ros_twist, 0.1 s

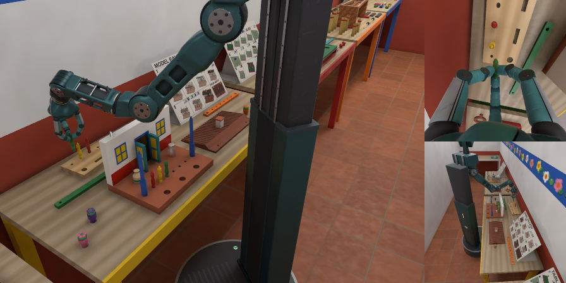R 519 -343 145, 1 -8 -100, -34 94 -8, 8, tips 0 -11 152, 11 6 152, -11 7 152. Base. Camera 424 821 774, -30 -79 -53, -94 35 0

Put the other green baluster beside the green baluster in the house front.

twist: {linear: {x: -0.111, y: 0.062, z: 0.106}, angular: {x: -0.20, y: 0.07, z: -0.28}}
gripper: {position: 0.000}
thumb: {thumb_x: 0.000, thumb_y: 0.000, thumb_z: 0.000}
index: {index_x: 0.000, index_y: 0.000, index_z: 0.000}
middle: {middle_x: 0.000, middle_y: 0.000, middle_z: 0.000}
cmd_vel: {linear: {x: 0.000, y: 0.000}, angular: {z: 0.00}}
